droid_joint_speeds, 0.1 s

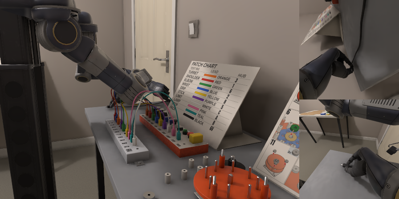R joints -33 54 -58 52 93 -73 -25, 192 275 23, -60 -15 -78, -24 97 0, 0, tips 15 37 124, 16 59 126, 7 45 63, -10 43 56, -22 42 51. L joints 98 53 -100 92 101 -34 -125, 512 358 22, 79 19 -58, -23 97 0, 0, tips 15 -36 124, 16 -58 125, 7 -45 62, -10 -42 56, -22 -42 51. Torso joints 516. Base. Camera 264 -900 316, 11 97 -22, 99 -11 0

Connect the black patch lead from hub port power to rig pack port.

[0.26, 0.11, -0.13, 0.70, -0.28, -0.02, 0.48, 1.00, 0.000, 0.000, 0.000, 0.000, 0.000, 0.000, 0.000, 0.000, 0.000, 0.000, 0.000, 0.000, 0.000, 0.000, 0.000, -0.12, 0.65, -0.05, 0.42, -0.10, 0.00, 1.04, 1.00, 0.000, 0.000, 0.000, 0.000, 0.000, 0.000, 0.000, 0.000, 0.000, 0.000, 0.000, 0.000, 0.000, 0.000, 0.000, -0.003, 0.000, 0.000, 0.00]
